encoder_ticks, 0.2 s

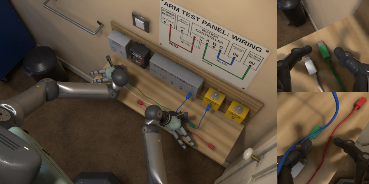R joints 41 11 -70 72 30 -92 155, 652 -130 39, 47 -48 -74, -63 -77 10, 38, tips 0 -29 145, 23 103 129, 0 27 147, -23 103 129. L joints 39 27 -68 73 66 -101 141, 609 357 46, 20 65 -73, 94 -34 -4, 38, tips 0 29 145, 23 -102 129, 0 -27 147, -23 -102 129. Torso joints 821. Base. Camera 227 -325 1395, 26 33 -91, 71 -70 -5
2511,2178,1252,2872,2391,1007,3817,38,0,-29,145,23,103,129,0,27,147,-23,103,129,2497,2352,1279,2879,2794,893,3650,38,0,29,145,23,-102,129,0,-27,147,-23,-102,129,821,0,0,2048

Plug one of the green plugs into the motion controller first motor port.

2527,2127,1266,2783,2436,1037,3772,38,0,-28,144,23,103,129,0,26,147,-23,103,128,2493,2340,1289,2860,2792,904,3651,38,0,30,144,23,-102,129,0,-27,147,-23,-103,130,821,0,0,2048
